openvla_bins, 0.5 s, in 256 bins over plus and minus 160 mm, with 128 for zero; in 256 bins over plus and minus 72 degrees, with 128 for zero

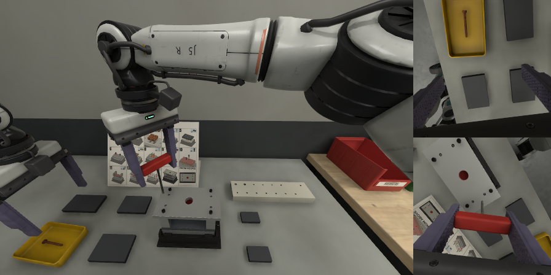R -123 83 347, 0 86 51, -68 37 -63, 75. L -400 181 378, 0 86 52, 3 -52 86, 128. Base. Camera 526, 0 -86 -51

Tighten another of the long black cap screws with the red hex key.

128 119 140 128 49 81 130 128 128 128 128 128 128 255 128 128 128
